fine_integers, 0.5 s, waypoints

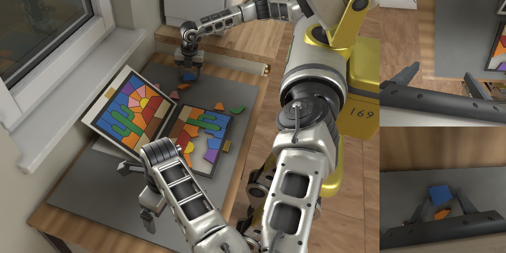R 463 -300 31, 0 1 -100, -98 -18 0, 65. L 296 341 170, 1 0 -100, -18 -98 0, 110. Base. Camera 132 637 839, 22 -63 -75, -94 -33 0
46305,-29995,3149,-24074,20114,55,6517,29578,34101,17033,31280,-2779,115,11000,0,0,0

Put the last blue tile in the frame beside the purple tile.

46320,-29976,3097,-24072,20109,46,6021,29582,34100,17032,31281,-2779,115,11000,-15,-1,0
